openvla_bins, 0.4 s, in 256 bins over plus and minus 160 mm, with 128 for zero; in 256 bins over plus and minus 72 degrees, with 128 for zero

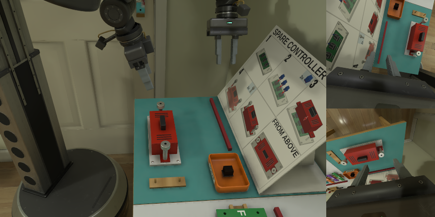R -43 -88 764, 30 72 62, -10 -62 77, 70. L 190 -146 818, 2 98 19, -100 3 -7, 33. Base. Camera 1354, 2 -80 -60

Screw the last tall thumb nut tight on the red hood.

125 126 126 128 128 126 162 128 128 128 128 128 128 77 128 128 128
